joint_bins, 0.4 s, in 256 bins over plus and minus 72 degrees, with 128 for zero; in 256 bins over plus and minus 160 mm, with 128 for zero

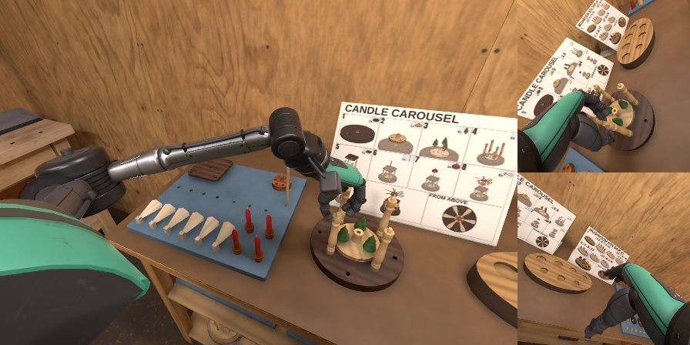R joints 110 113 -74 130 -92 67 -161, 382 -415 332, 25 0 -97, 97 0 25, 96, tips 15 -12 123, 21 106 124, 4 106 125, -13 107 122, -28 104 102. L joints 64 62 -58 122 67 -64 20, 471 141 157, 5 -1 -100, -80 60 -4, 29, tips 15 -25 124, 23 -69 125, 6 -68 125, -10 -41 65, -22 -40 58. Torso joints 288. Base. Head 36 32. Camera 108 53 509, 64 50 -58, 59 -80 -5

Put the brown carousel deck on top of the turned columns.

128 128 128 128 128 128 128 255 128 128 128 128 128 128 128 128 128 128 128 128 128 128 128 134 127 132 128 135 120 128 76 128 128 128 128 128 128 128 128 128 128 128 128 129 129 129 128 128 128 128 128 128
